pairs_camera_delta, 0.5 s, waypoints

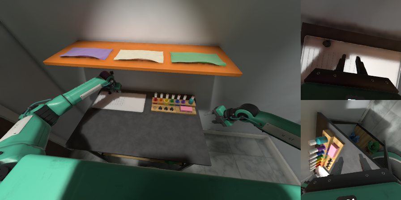R 385 119 659, -31 28 91, 55 84 -7, 50. L -279 -70 854, 4 37 93, 99 8 -7, 32. Base. Head 6 49. Camera 669, 0 -66 -75

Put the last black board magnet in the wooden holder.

R: position x=+0 y=+0 z=+0 | L: position x=-86 y=-27 z=+37 rotation rx=+0.2 ry=-0.2 rz=+0.0 | base forward=+0 left=+0 turn_left=+0.0
